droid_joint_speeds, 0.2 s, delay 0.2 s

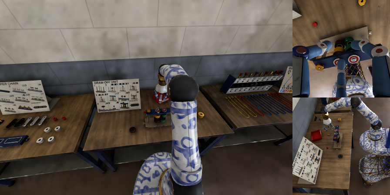R joints -4 31 -7 82 4 67 131, 577 -12 1080, 1 0 -100, -71 -71 -1, 46, tips 0 -31 146, 27 16 147, -27 16 147. Torso joints 591. Base. Camera 23 144 1621, 73 -6 -68, -8 -100 0

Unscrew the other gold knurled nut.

[-0.43, -0.31, -0.02, 0.48, -0.05, -0.16, 0.77, 0.67, 0.000, 0.000, 0.000, 0.000, 0.000, 0.000, 0.000, 0.000, 0.000, 0.000, 0.000, 0.000, 0.00]
